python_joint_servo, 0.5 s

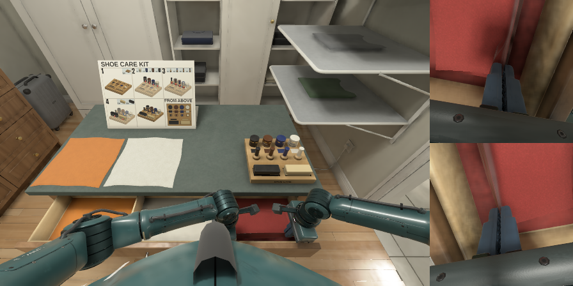R joints 42 55 -87 100 57 -56 -38, 343 -250 761, 0 10 -99, 100 1 0, 2. L joints 36 8 -80 81 39 -77 -19, 340 -47 761, 0 -10 -99, -100 0 0, 2. Torso joints 494. Base. Head 0 45. Camera 110 0 1425, 71 0 -71, 0 -100 0
right.servo_j([0.730, 0.956, -1.516, 1.748, 1.001, -0.979, -0.669])
right.gripper.move(0.002)
left.servo_j([0.632, 0.137, -1.394, 1.415, 0.683, -1.343, -0.324])
left.gripper.move(0.002)
torso.move(0.494)
base.move(0.000, 0.000, 0.000)
head.move(0.002, 0.786)

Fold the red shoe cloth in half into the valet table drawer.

right.servo_j([0.701, 0.944, -1.526, 1.726, 0.973, -0.949, -0.658])
right.gripper.move(0.000)
left.servo_j([0.607, 0.133, -1.409, 1.395, 0.660, -1.314, -0.319])
left.gripper.move(0.000)
